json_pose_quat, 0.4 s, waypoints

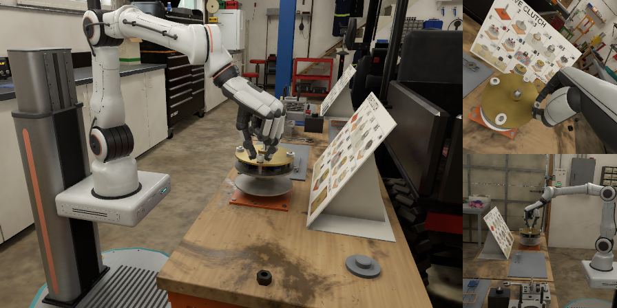R 593 -164 143, 2 1 -100, 100 -1 2, 7, tips 21 46 176, 22 84 178, 10 65 89, -14 61 80, -31 59 72. Base. Camera 718 -954 419, -23 91 -33, 97 25 1
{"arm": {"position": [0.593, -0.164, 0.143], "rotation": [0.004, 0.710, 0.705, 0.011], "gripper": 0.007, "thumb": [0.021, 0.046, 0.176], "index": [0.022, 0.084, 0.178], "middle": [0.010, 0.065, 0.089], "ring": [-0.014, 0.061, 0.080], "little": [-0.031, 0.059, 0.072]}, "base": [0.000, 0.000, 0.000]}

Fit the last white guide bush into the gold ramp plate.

{"arm": {"rotation": [0.001, 0.710, 0.705, 0.009], "gripper": 0.000, "thumb": [0.022, 0.055, 0.174], "index": [0.023, 0.076, 0.175], "middle": [0.009, 0.065, 0.089], "ring": [-0.014, 0.061, 0.079], "little": [-0.030, 0.059, 0.073]}}
